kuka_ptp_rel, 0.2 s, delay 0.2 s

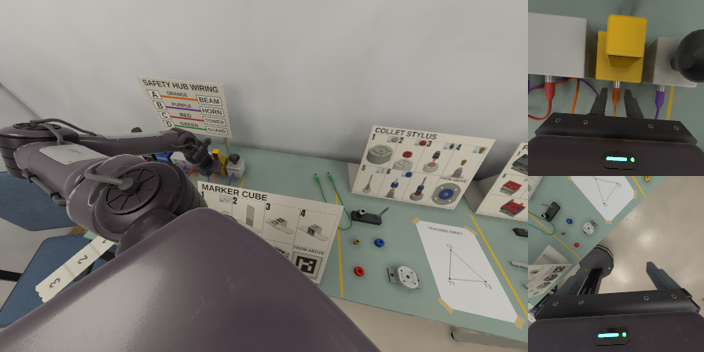R joints -16 145 26 94 -83 52 119, 457 -336 457, 0 0 -100, 0 -100 0, 110. L joints 95 116 -126 103 -41 -16 108, 273 602 45, 26 21 -94, 60 -80 -1, 30. Torso joints 841. Base. Head 49 52. Camera 103 58 686, 41 47 -79, 75 -66 0

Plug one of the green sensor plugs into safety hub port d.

R: PTP_REL {A1 0.12, A2 -0.10, A3 -0.06, A4 0.08, A5 -0.04, A6 -0.03, A7 -0.06}
L: PTP_REL {A1 -1.12, A2 2.61, A3 4.82, A4 3.96, A5 -4.30, A6 -1.07, A7 1.37}
